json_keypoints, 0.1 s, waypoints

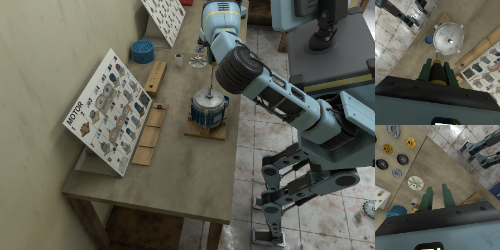R 395 -352 233, 0 0 -100, -77 64 0, 24. L 434 -39 288, -3 5 -100, 87 49 0, 29. Base. Camera 374 877 927, 12 -66 -74, -98 -18 1
{"right": {"points": [394.7, -351.8, 352.9, 412.0, -365.7, 232.9, 378.3, -337.7, 232.8]}, "left": {"points": [437.5, -44.4, 407.9, 455.3, -27.0, 288.0, 412.5, -51.0, 288.1]}, "base": [0.0, 0.0, 0.000]}

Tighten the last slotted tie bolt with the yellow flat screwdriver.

{"right": {"points": [395.4, -351.9, 352.2, 412.5, -365.8, 232.2, 378.9, -337.8, 232.1]}, "left": {"points": [438.4, -45.2, 400.8, 446.9, -38.2, 280.9, 426.9, -38.4, 281.2]}, "base": [0.0, 0.2, 0.000]}
